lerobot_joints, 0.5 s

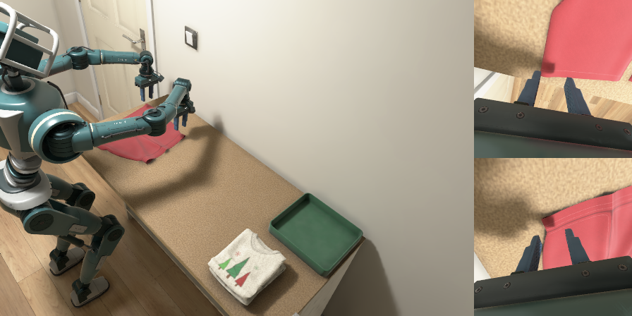R joints 85 18 -88 53 -91 92 119, 585 -155 66, -10 -1 -99, -99 -10 10, 40. L joints 87 13 -94 43 -84 89 -55, 604 141 62, -10 -2 -99, -99 -10 10, 40. Torso joints 337. Base. Camera -229 -1213 1097, 56 48 -67, 70 -71 9
{"right_j1.pos": 85.2, "right_j2.pos": 18.5, "right_j3.pos": -88.4, "right_j4.pos": 53.4, "right_j5.pos": -90.8, "right_j6.pos": 92.4, "right_j7.pos": 119.3, "right_grip.pos": 36, "left_j1.pos": 87.3, "left_j2.pos": 12.7, "left_j3.pos": -94.3, "left_j4.pos": 42.5, "left_j5.pos": -84.0, "left_j6.pos": 89.1, "left_j7.pos": -54.7, "left_grip.pos": 36, "t1.pos": 336.9, "forward.pos": 0.0, "left.pos": 0.0, "turn_left.pos": 0.0}

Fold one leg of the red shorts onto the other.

{"right_j1.pos": 83.4, "right_j2.pos": 19.4, "right_j3.pos": -89.1, "right_j4.pos": 53.9, "right_j5.pos": -92.2, "right_j6.pos": 89.6, "right_j7.pos": 114.0, "right_grip.pos": 36, "left_j1.pos": 85.4, "left_j2.pos": 12.2, "left_j3.pos": -95.0, "left_j4.pos": 41.9, "left_j5.pos": -85.1, "left_j6.pos": 86.6, "left_j7.pos": -55.0, "left_grip.pos": 36, "t1.pos": 336.9, "forward.pos": 0.0, "left.pos": 0.0, "turn_left.pos": 0.0}
